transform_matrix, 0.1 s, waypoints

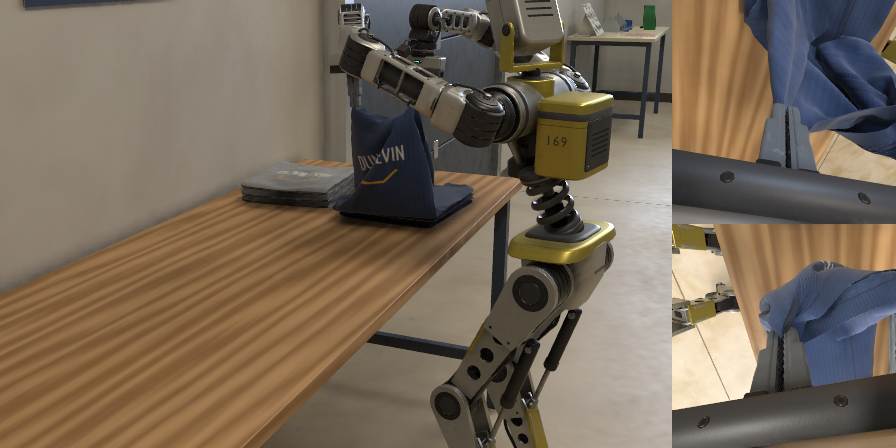R 337 -5 1130, 5 7 -100, 96 26 7, 3. L 492 35 1131, -8 4 -100, -96 -26 7, 1. Base. Camera -775 1767 1457, 58 -76 -29, -79 -61 -1
right matrix: -0.260 0.964 0.050 0.337 0.964 0.256 0.069 -0.005 0.054 0.067 -0.996 1.130; gripper: 0.003
left matrix: 0.254 -0.964 -0.080 0.492 -0.965 -0.258 0.041 0.035 -0.060 0.067 -0.996 1.131; gripper: 0.001
base: 0.000 0.000 0.000

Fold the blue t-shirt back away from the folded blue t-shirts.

right matrix: -0.181 0.982 0.056 0.324 0.982 0.177 0.065 -0.032 0.054 0.067 -0.996 1.130
left matrix: 0.250 -0.965 -0.079 0.482 -0.966 -0.254 0.040 -0.003 -0.059 0.066 -0.996 1.131; gripper: 0.002
base: 0.011 0.000 0.072
